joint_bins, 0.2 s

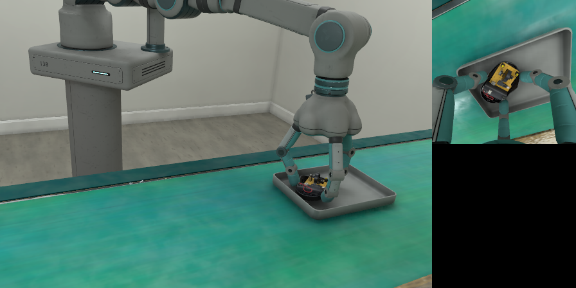R joints -73 88 -7 18 -1 77 -11, 329 743 25, 3 7 -100, 11 99 7, 72, tips 0 -47 179, 39 23 179, -39 22 178. Camera 1062 753 388, -88 -28 -39, -33 94 8

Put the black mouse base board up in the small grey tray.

128 128 128 128 128 128 128 79 128 125 129 130 130 129 126 130 129
